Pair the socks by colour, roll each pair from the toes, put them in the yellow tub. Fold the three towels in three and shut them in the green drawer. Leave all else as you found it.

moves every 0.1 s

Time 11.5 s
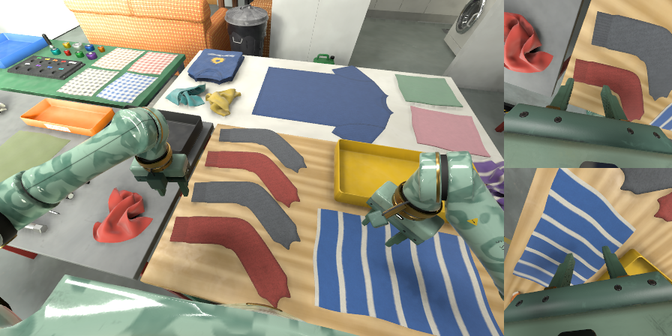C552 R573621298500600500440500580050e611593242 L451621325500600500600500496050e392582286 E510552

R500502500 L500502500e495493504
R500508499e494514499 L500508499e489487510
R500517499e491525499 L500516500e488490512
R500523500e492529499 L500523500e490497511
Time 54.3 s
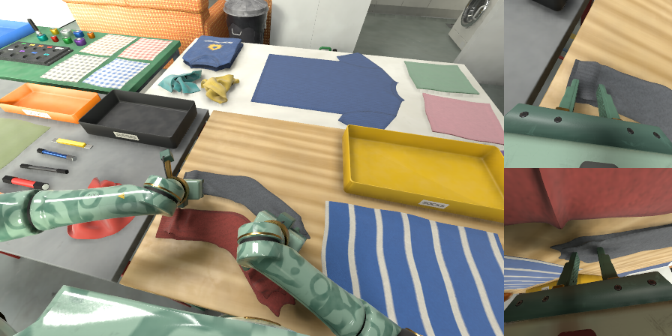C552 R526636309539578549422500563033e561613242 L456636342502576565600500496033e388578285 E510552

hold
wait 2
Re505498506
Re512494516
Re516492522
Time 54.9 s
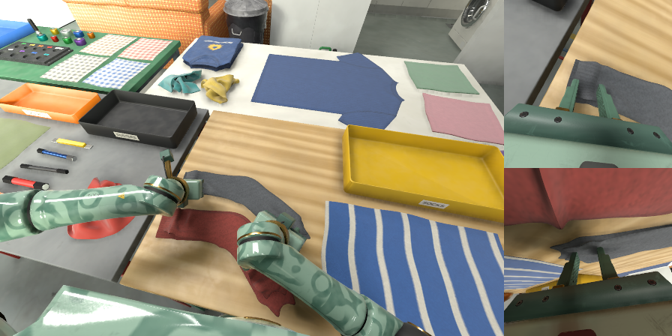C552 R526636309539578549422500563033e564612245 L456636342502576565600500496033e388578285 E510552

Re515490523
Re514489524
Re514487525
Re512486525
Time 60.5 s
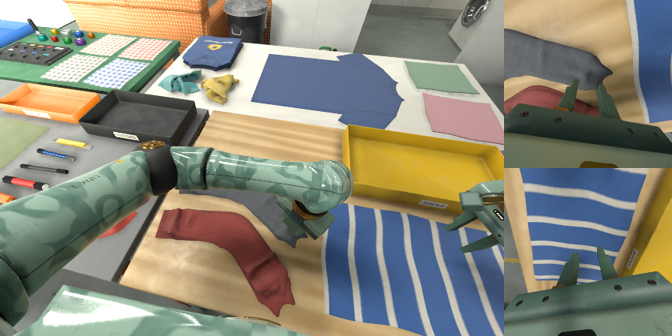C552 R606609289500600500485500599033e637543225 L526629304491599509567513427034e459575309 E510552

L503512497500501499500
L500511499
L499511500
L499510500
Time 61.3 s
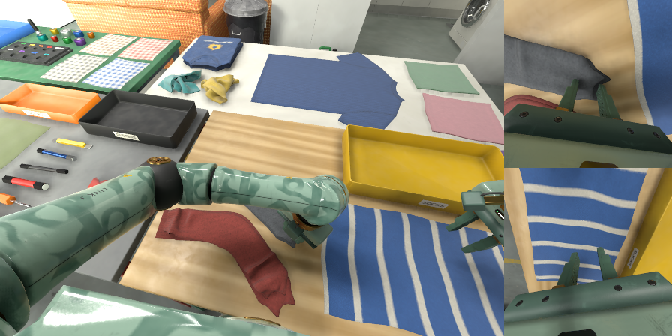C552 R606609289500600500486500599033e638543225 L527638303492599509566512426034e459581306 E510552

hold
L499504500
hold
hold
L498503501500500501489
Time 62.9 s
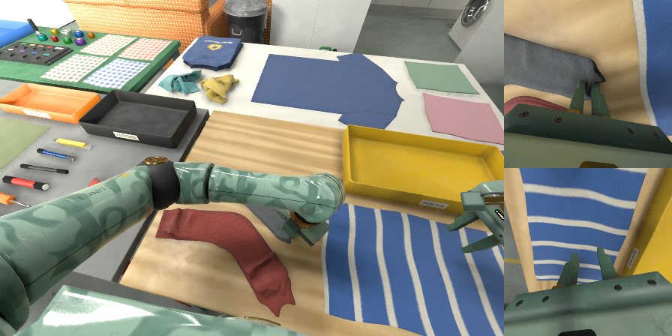C552 R606609289500600500486500599033e638543225 L526638305492599509566512426010e458581306 E510552

hold
hold
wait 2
L498502502499499500495
L497502503499499500495
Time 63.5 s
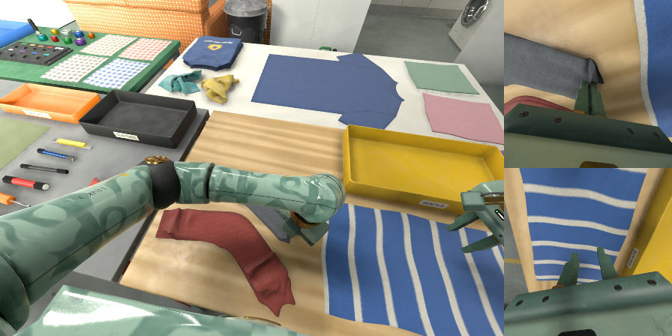C552 R606609289500600500486500599033e638543225 L526638305492599510566513426003e458580306 E510552

L497502502500500500500
hold
hold
hold
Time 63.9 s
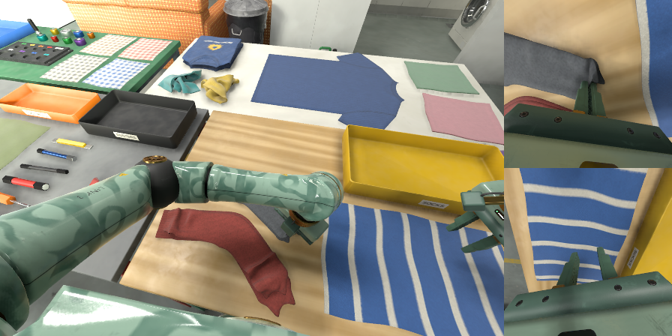C552 R606609289500600500486500599033e638543225 L526638306492599510566513426003e458580306 E510552

L498500501498500499500
L497497501497500497500
L497495502496500496500
L498493502496500496500
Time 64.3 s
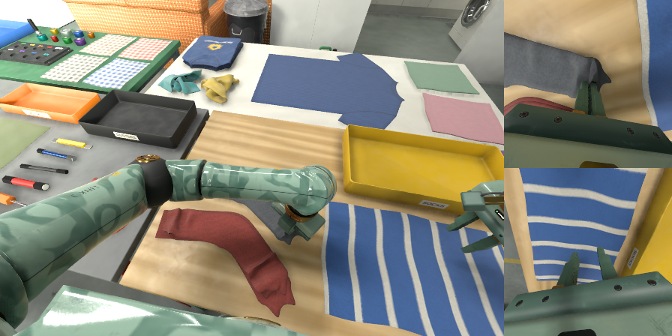C552 R606609289500600500486500599033e638543225 L525636306496600505567506426003e455581307 E510552

L498493502495500496500
L498493502494500495500
L497494503494500495500
L497494503495500495500e488505498
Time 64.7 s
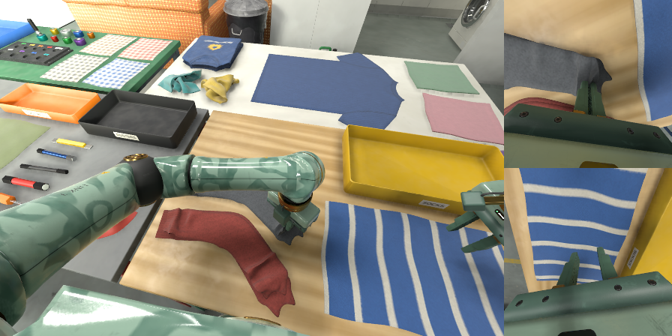C552 R606609289500600500486500599033e638543225 L524633307503600496567495426003e450581308 E510552

L497495503494500494500
L496496503493500494500
L495496504493499494500
L496495504494499494500
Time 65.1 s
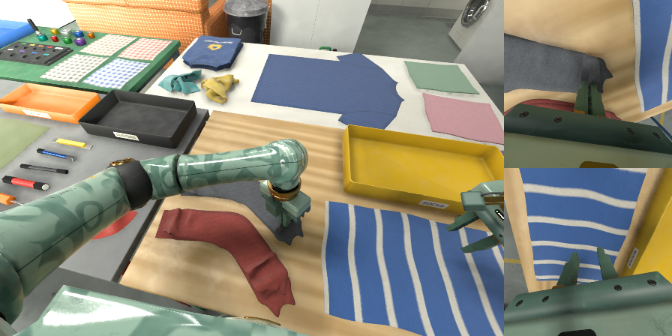C552 R606609289500600500486500599033e638543225 L522632309511599488566483427003e444583307 E510552

L496495504494500494500
L496497504494500495500
L497498502495500496500
L498498502497500497500
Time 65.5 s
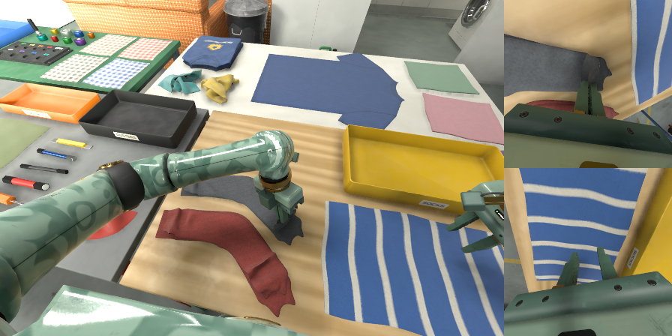C552 R606609289500600500486500599033e638543225 L521630311520596478564471429003e440584306 E510552

L499499501498500498500
hold
hold
L499500500499500498500
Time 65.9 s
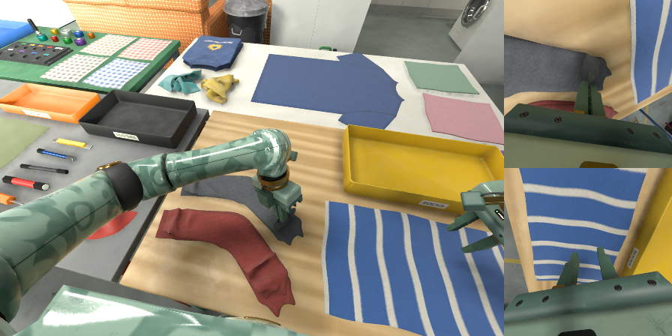C552 R606609289500600500486500599033e638543225 L521630311521595477563469429003e439584306 E510552

L498500502497500496500
L497500503495500495500
L496500503494500495500
L496501503493500494500
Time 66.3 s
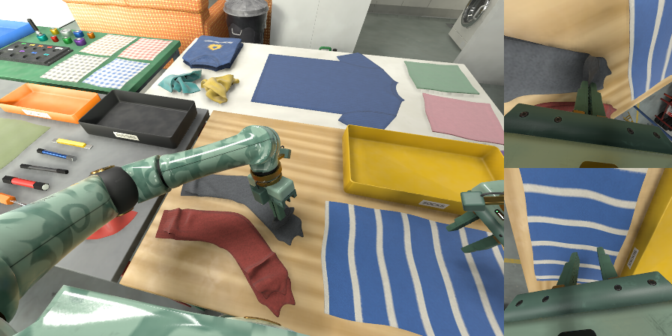C552 R606609289500600500486500599033e638543225 L519630312528591469561459432003e436585305 E510552

L497501503493500494500
L496502504493500494500
L496502504494500494500
L496502503494500494500
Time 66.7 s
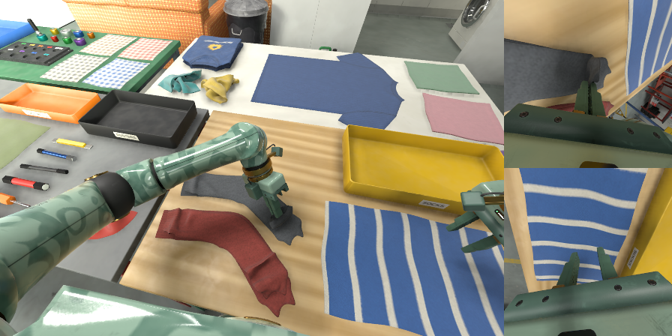C552 R606609289500600500486500599033e638543225 L518631314535585461557448437003e433587303 E510552

L497502502494500494500
L498503502494500495500
L497504502495500495500
L497505503495500495500
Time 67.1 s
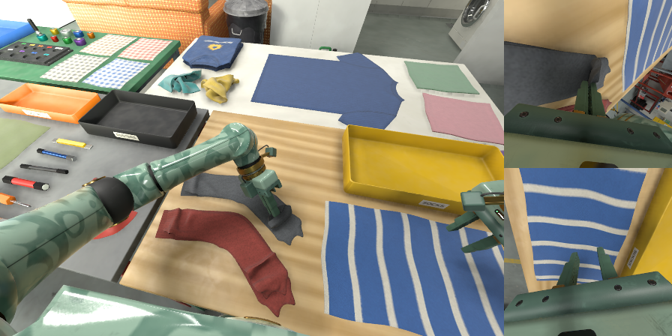C552 R606609289500600500486500599033e638543225 L517632315542578454552437442003e432589301 E510552

L498505502495500495500
L499504501496500496500
L499502501497500498500
hold
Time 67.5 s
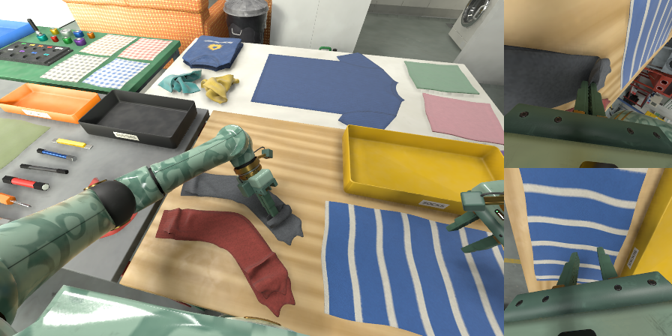C552 R606609289500600500486500599033e638543225 L516634316546572448548431446003e433590300 E510552

L499500500
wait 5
L499500500
hold
L500500500
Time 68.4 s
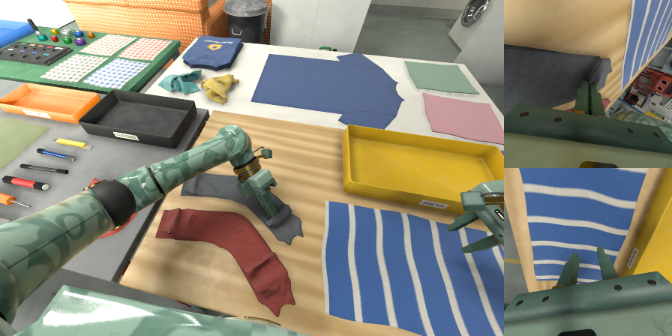C552 R606609289500600500486500599033e638543225 L516635316546572449548431446003e433590300 E510552

hold
hold
hold
L502497497500500500517
L503494496
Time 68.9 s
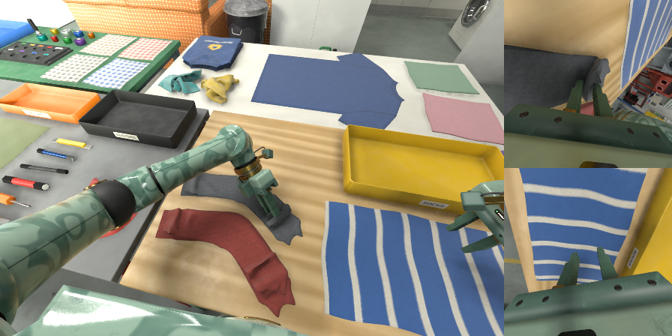C552 R606609289500600500486500599033e638543225 L516634315546572449548431446020e433590300 E510552

L502496497
hold
hold
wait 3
L496497505
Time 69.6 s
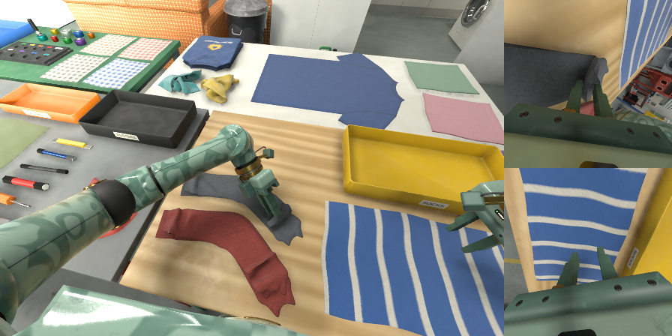C552 R606609289500600500486500599033e638543225 L517633315546572449548431446020e433590300 E510552

L491494509
L489492511
L490491510
L493489508501500500500
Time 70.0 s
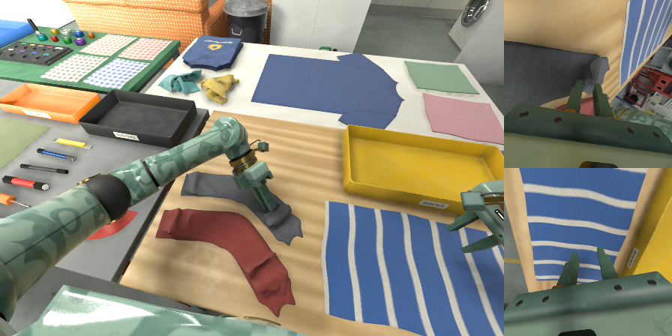C552 R606609289500600500486500599033e638543225 L513630319546572449548431446020e431588302 E510552

L497488503502500501500
L499486500505500505500
L500484499509499508500
L501484498511500510500
